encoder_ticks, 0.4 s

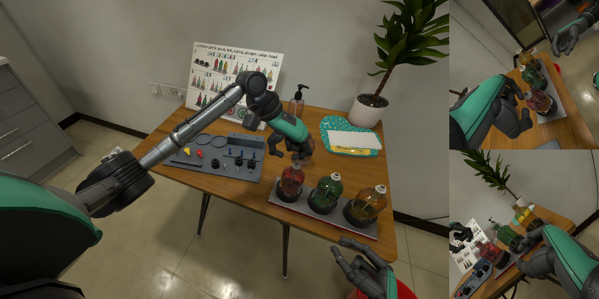R joints -23 43 -29 120 82 25 25, 376 -101 818, 53 84 -14, 84 -54 0, 15, tips 15 32 124, 23 61 125, 6 62 125, -10 40 66, -22 39 60. L joints 49 28 -35 95 71 -85 -37, 507 71 908, 0 -1 -100, -21 98 -1, 8, tips 17 -31 107, 18 -64 108, 6 -43 73, -10 -41 62, -21 -39 56. Torso joints 248. Base. Head 27 39. Camera 128 38 1303, 61 35 -71, 45 -89 -6
1785,2534,1720,3412,2978,2328,2330,15,15,32,124,23,61,125,6,62,125,-10,40,66,-22,39,60,2609,2371,1648,3133,2859,1084,1626,8,17,-31,107,18,-64,108,6,-43,73,-10,-41,62,-21,-39,56,248,0,0,2048,2354,2491

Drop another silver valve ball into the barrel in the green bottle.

1785,2534,1720,3412,2978,2328,2330,15,15,31,124,23,61,125,6,62,125,-10,41,66,-21,39,60,2527,2486,1727,3139,2936,1086,1510,7,17,-30,107,18,-63,108,6,-43,74,-10,-41,65,-21,-39,60,248,0,0,2048,2354,2491
